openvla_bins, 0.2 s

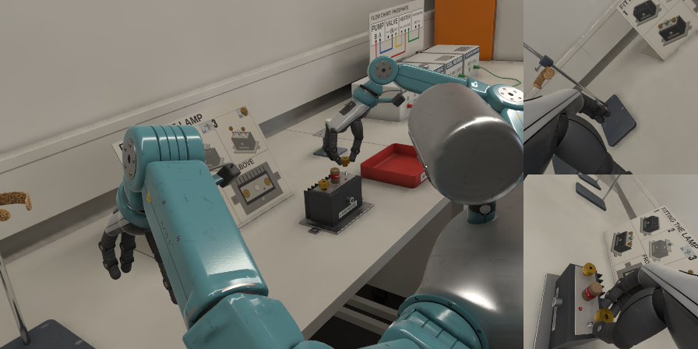R 203 -41 1260, 10 92 39, -97 17 -16, 17, tips 17 31 124, 24 64 125, 6 63 125. L -148 137 675, 10 92 39, 75 18 -64, 96, tips 15 12 123, 21 -106 124, 4 -106 125. Base. Camera 603, -10 -92 -39

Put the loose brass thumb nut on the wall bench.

135 118 128 129 138 132 5 128 127 128 128 128 128 128 129 128 128 128 128 128 128 128 255 128 128 128 128 128 128 128 128 128 128 128 128
